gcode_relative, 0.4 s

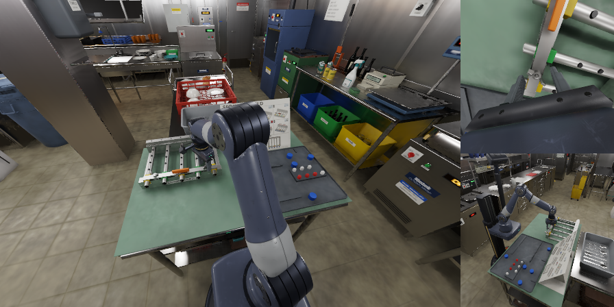R 546 146 87, 0 0 -100, 84 55 0, 54. Base. Camera 22 136 656, 70 -16 -69, -22 -98 0

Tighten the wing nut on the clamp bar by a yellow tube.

G91 G1 X-0.2 Y0.1 Z0.5 A-0.1 B-0.2 C7.1 S54.0
